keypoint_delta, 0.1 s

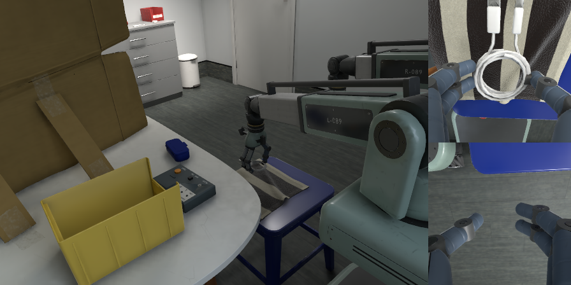R 397 550 1041, 0 100 -1, -61 0 79, 39, tips 0 -29 145, 12 27 146, -12 27 146. L 106 644 989, 0 100 0, 79 0 61, 64, tips 0 45 146, 12 -36 147, -12 -37 147. Camera 1210, -4 48 88, 100 8 0

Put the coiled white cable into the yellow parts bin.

R500500500503500496497500504t500501500i500500500m500500500 L494425490488500490511500507t500486498i500511499m500511499
